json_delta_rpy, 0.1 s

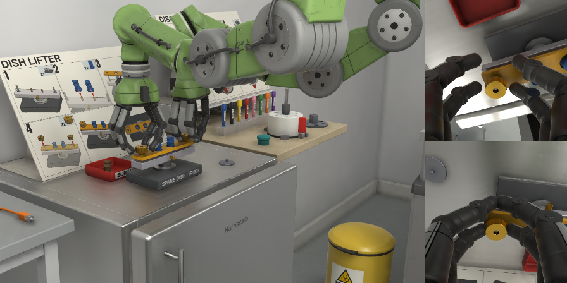R 490 -115 90, 0 0 -100, -4 100 0, 0, tips 18 -4 146, 18 7 146, -18 18 146, -18 -18 146. L 538 21 92, 0 1 -100, -44 -90 0, 33, tips 18 25 146, 18 -24 146, -18 -25 146, -18 25 146. Base. Camera -214 927 422, 51 -82 -27, -85 -53 1

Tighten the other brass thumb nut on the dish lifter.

{"left": {"position": {"x": 0.2, "y": 0.6, "z": 0.0}, "rotation": {"roll": -0.1, "pitch": -0.2, "yaw": 2.5}}}
